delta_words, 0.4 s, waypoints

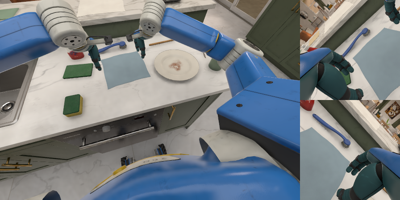R -44 362 496, 0 100 0, -37 0 93, 45, tips 16 19 124, 21 77 125, 4 81 125. L -216 326 375, -1 100 0, 35 0 -94, 45, tips 16 -19 124, 21 -77 125, 4 -81 125. Base. Camera 471, 0 86 52, 100 0 0

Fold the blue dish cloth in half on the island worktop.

R left 8 down 50 near 5 tipright 1 open 2t500496501i500501500m500497500 L down 73 away 35 ccw 1 open 2t500504501i500499500m500503500 B500500500
